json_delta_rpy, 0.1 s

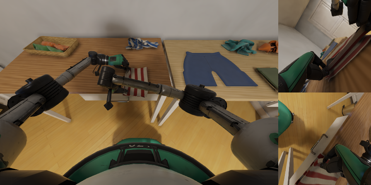R 415 83 849, 33 -60 -73, 24 80 -55, 0, tips 15 38 126, 16 52 126, 7 45 63, -10 43 56, -22 42 51. L 603 75 851, 20 -60 -77, 14 80 -59, 0, tips 16 -39 125, 17 -54 126, 6 -45 63, -10 -43 56, -22 -42 51. Base. Head 0 52. Camera 117 -1 1307, 53 0 -85, 0 -100 0

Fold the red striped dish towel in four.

{"right": {"position": {"x": 0.0, "y": 0.0, "z": -0.4}, "rotation": {"roll": -0.3, "pitch": 0.0, "yaw": -0.1}}, "left": {"position": {"x": -0.4, "y": 0.2, "z": -0.5}, "rotation": {"roll": -0.1, "pitch": 0.1, "yaw": 0.1}}}
